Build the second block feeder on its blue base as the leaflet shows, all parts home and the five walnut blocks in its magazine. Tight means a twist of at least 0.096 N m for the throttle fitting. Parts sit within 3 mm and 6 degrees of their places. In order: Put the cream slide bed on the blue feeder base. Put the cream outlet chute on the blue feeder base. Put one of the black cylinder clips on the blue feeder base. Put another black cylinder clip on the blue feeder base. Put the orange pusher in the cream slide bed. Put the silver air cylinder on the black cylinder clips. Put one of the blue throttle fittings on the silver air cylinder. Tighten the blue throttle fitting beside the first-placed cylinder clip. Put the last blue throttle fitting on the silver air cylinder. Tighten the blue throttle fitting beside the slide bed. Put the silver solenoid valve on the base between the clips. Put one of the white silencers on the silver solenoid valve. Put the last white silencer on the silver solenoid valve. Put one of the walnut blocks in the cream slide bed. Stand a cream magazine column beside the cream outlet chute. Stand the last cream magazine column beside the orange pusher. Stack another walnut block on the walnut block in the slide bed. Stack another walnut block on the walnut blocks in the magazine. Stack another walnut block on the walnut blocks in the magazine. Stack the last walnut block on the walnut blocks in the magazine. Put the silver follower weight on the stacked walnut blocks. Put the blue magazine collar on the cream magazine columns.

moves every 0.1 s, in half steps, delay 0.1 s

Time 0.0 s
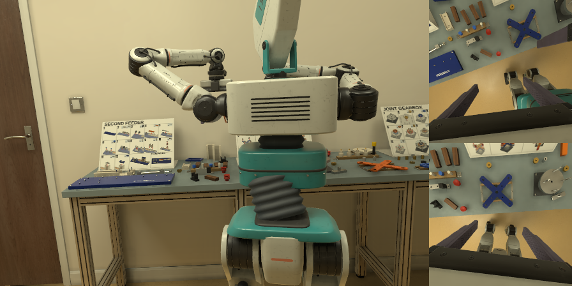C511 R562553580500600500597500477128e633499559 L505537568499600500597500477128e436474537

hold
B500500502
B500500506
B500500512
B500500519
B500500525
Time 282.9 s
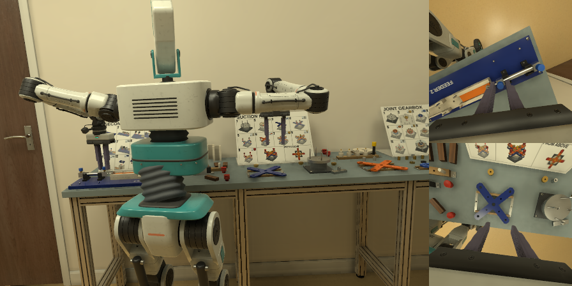C511 R569570597500600500600500498060e593517528 L363591614501600501402501520029e324494558

L500500500500478500500
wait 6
L500500500500500500495
hold
hold
hold
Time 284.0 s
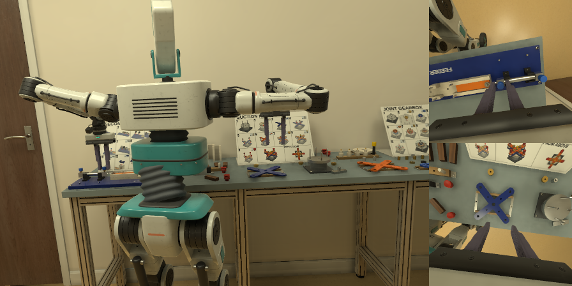C511 R569570597500600500600500498060e593517528 L363591615501600501400501505029e324493558

hold
L500500500500500500495
hold
L500500500500500500495
hold
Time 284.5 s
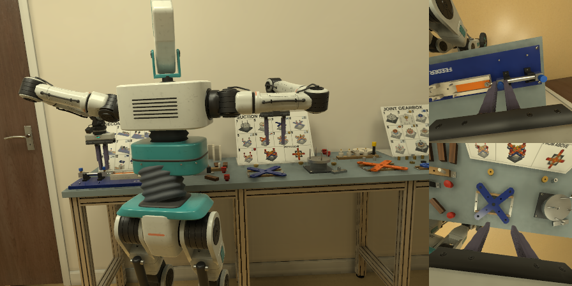C511 R569570597500600500600500498060e593517528 L363591615501600501400501505018e324493558

L500500500500500500495
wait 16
L500500500500518500500
L500500500500550500500
L500500500500570500500
L500500500500576500500
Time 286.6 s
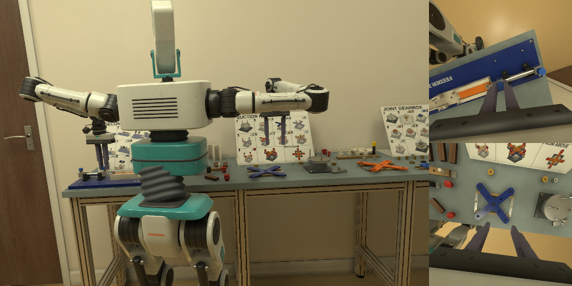C511 R569570597500600500600500498060e593517528 L363591614501600501407501536018e324493558

L500500500500578500500
L500500500500578500500
L500500500500578500500
L500500500500578500500
L500500500500578500500
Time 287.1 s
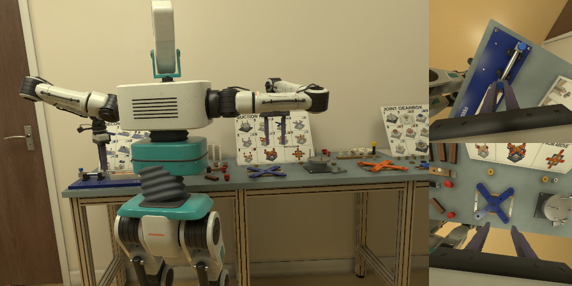C511 R569570597500600500600500498060e593517528 L363591614501600500456501590018e324493558

L500500500500578500500
L500500500500578500500
L500500500500578500500
L500500500500578500500
L500500500500578500500
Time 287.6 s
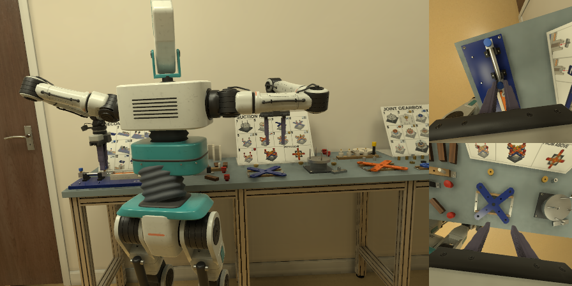C511 R569570597500600500600500498060e593517528 L363591614501600499529501596018e324493559

L500500500500578500500
L500500500500576500500
L500500500502576500500
L500500500502578500500
L500500500500578500500
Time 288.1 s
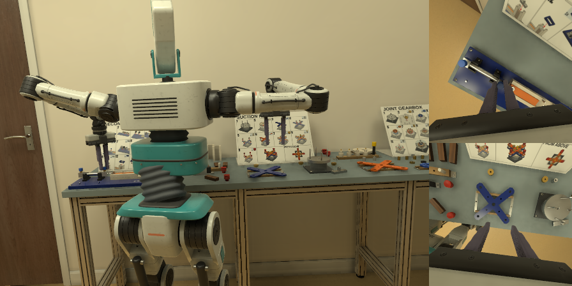C511 R569570597500600500600500498060e593517528 L363591614500600499586501550018e324492559

L500500500500578500500
L500500500500578500500
L500500500500560500500
L500500500500528500500
hold
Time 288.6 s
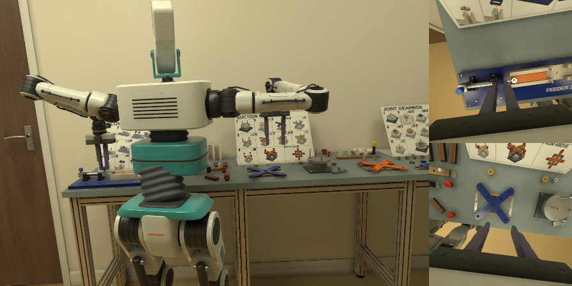C511 R569570597500600500600500498060e593517528 L363592614499600500600501496018e324492559

hold
L500500500500500500515
L500500500500500500511
hold
hold
hold
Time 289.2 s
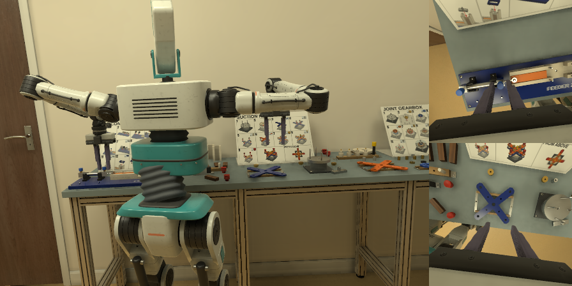C511 R569570597500600500600500498060e593517528 L363592614499600499600501495033e324492559

hold
hold
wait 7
L500500500500486500500
L500500500500462500500
L500500500500444500500
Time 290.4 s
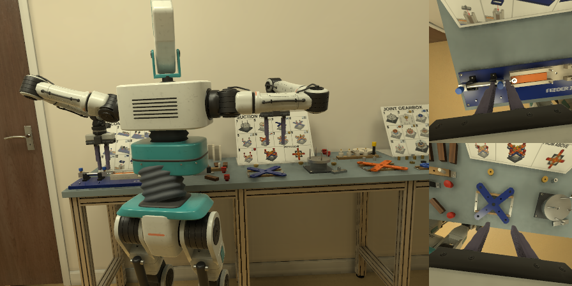C511 R569570597500600500600500498060e593517528 L363592614499600499600501509029e324491559

L500500500500440500500
L500500500500440500500
L500500500500440500500
L500500500500440500500
L500500500500440500500
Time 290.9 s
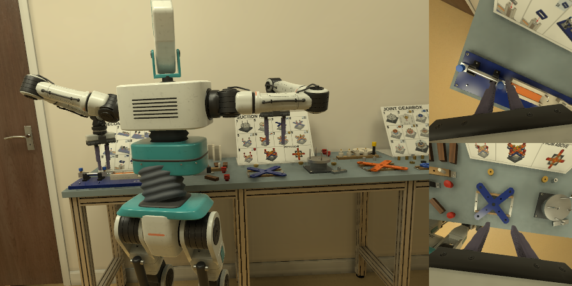C511 R569570597500600500600500498060e593517528 L363592614500600499578501562029e324491559

L500500500500440500500
L498500500500440500500
L498500500500440500500
L500500500500440500500
L502500500500440500500
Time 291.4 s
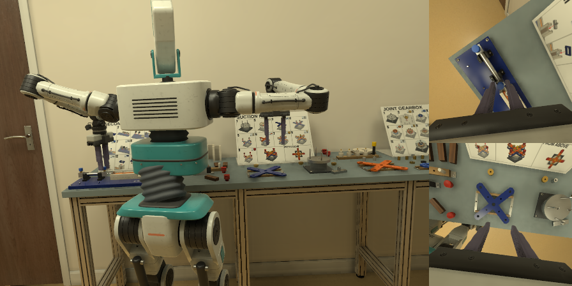C511 R569570597500600500600500498060e593517528 L363592614500600499531501595029e325490559

L502500500500440500500
L500500500500440500500
L500500500500440500500
L500500500500440500500
L502500500500440500500
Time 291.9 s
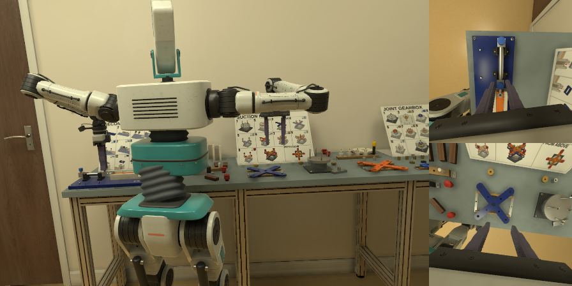C511 R569570597500600500600500498060e593517528 L363592614501600499474501597029e325490560

L502500500502440500500
L500500500502440500500
L500500500500440500500
L500500500500440498500
L500500500500440498500
